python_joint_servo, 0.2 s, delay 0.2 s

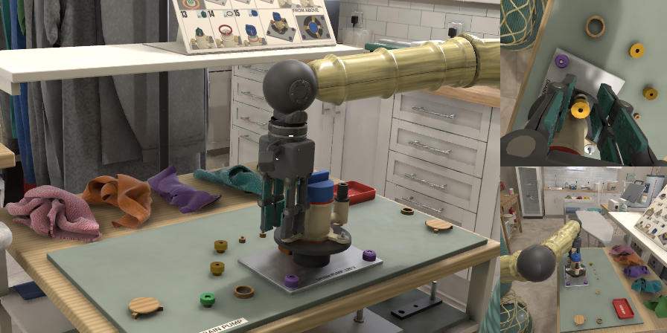R joints 131 45 66 116 -63 -84 -25, 621 -155 111, 0 0 -100, 100 -3 0, 32. Torso joints 405. Camera -42 660 533, 64 -71 -30, -73 -68 3
arm.servo_j([2.281, 0.789, 1.146, 2.026, -1.093, -1.468, -0.439])
arm.gripper.move(0.032)
torso.move(0.405)

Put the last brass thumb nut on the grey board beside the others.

arm.servo_j([2.367, 0.750, 1.017, 1.996, -1.043, -1.399, 0.336])
